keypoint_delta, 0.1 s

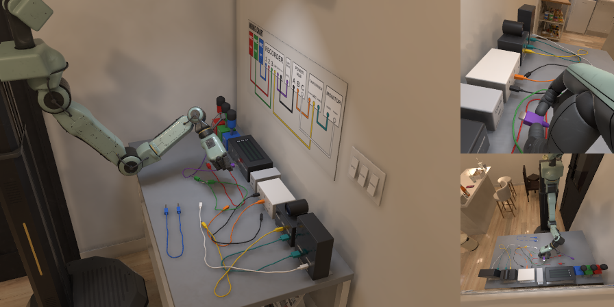R -13 992 1514, 44 89 5, 15 -2 -99, 4, tips 22 39 128, 24 71 131, 8 54 76, -14 52 67. Base. Camera 1894, -1 52 85, 100 1 0

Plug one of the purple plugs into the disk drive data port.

R519518479490505498491505507t502516492i503484491m500500500r500500500 B500500500
